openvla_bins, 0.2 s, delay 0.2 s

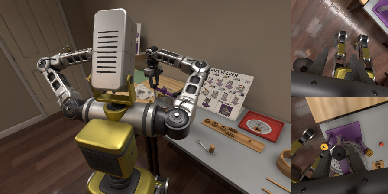R 58 -77 929, 10 84 54, 77 -40 49, 37. L -200 -35 801, 10 84 54, 93 11 -35, 48. Base. Camera 704, -10 -84 -54

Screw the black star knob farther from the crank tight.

128 128 128 128 128 128 8 128 128 128 128 128 128 111 128 128 128
